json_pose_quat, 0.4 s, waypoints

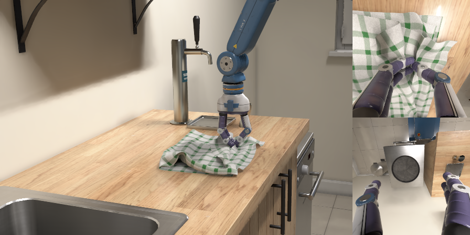R 532 -234 1334, 0 0 -100, 0 100 0, 126, tips 0 -75 146, 12 74 147, -12 74 147. L 498 388 928, 0 0 -100, -100 -7 0, 0, tips 0 9 144, 12 -1 146, -12 -2 145. Camera 76 1709 1340, 40 -88 -23, -91 -41 -4
{"right": {"position": [0.532, -0.234, 1.334], "rotation": [0.001, 0.001, -1.000, 0.000], "gripper": 0.126, "thumb": [0.000, -0.075, 0.146], "index": [0.012, 0.074, 0.147], "middle": [-0.012, 0.074, 0.147]}, "left": {"position": [0.498, 0.388, 0.928], "rotation": [0.001, 0.731, -0.682, -0.001], "gripper": 0.000, "thumb": [0.000, 0.009, 0.144], "index": [0.012, -0.001, 0.146], "middle": [-0.012, -0.002, 0.145]}}

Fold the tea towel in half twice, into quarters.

{"left": {"position": [0.501, 0.388, 0.935], "rotation": [0.001, 0.733, -0.681, -0.001], "thumb": [0.000, -0.012, 0.133], "index": [0.012, 0.015, 0.137], "middle": [-0.012, 0.012, 0.138]}}
